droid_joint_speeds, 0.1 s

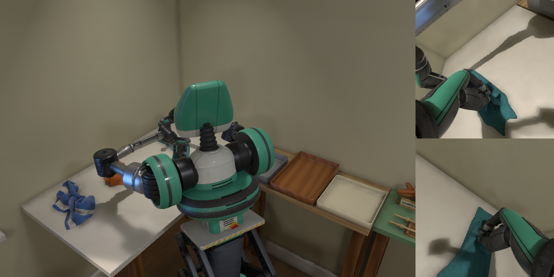R joints 86 17 -62 55 54 -62 14, 742 -86 26, 0 0 -100, 94 33 0, 0, tips 16 34 124, 22 48 125, 7 48 124, -12 47 122, -28 49 109. L joints 96 27 -88 103 68 -56 26, 507 -76 28, 0 0 -100, -58 82 0, 0, tips 14 -39 124, 22 -52 126, 1 -50 125, -12 -47 122, -28 -49 109. Torso joints 156. Base. Camera -921 565 1072, 75 -42 -51, -49 -87 0

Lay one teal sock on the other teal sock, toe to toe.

[0.00, 0.00, 0.00, 0.00, 0.00, 0.00, 0.00, 1.00, -0.003, -0.004, 0.010, 0.008, 0.009, 0.013, 0.000, 0.000, 0.000, 0.000, 0.000, 0.000, 0.000, 0.000, 0.000, 0.00, 0.00, 0.00, 0.00, 0.00, 0.00, 0.00, 1.00, -0.005, 0.004, 0.012, 0.005, -0.009, 0.002, 0.000, 0.000, 0.000, 0.000, -0.011, 0.001, 0.000, 0.000, 0.000, 0.000, 0.000, 0.000, 0.00]
